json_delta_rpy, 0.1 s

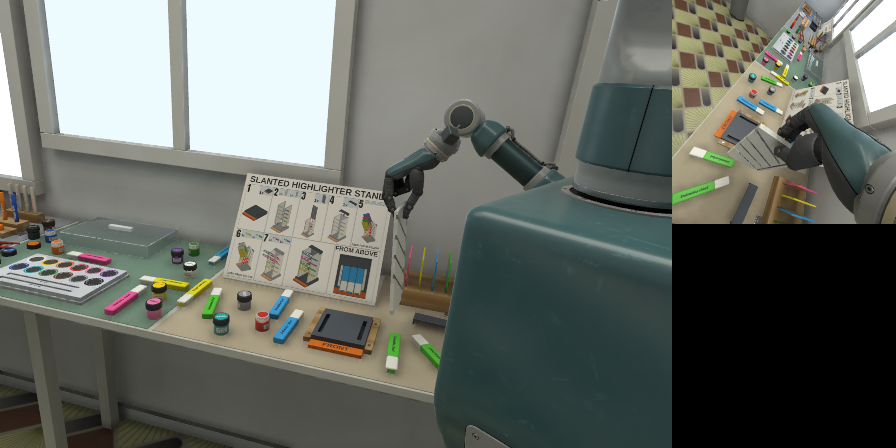R 488 -392 288, -5 1 -100, 90 44 -4, 1, tips 16 38 124, 24 54 125, 6 54 125, -10 42 56, -22 42 51. Base. Camera -1 347 542, 64 -70 -32, -72 -69 8

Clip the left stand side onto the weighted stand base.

{"arm": {"position": {"x": 18.3, "y": 21.0, "z": -3.4}, "rotation": {"roll": -0.5, "pitch": -1.1, "yaw": 0.7}, "grip": 0.00}}
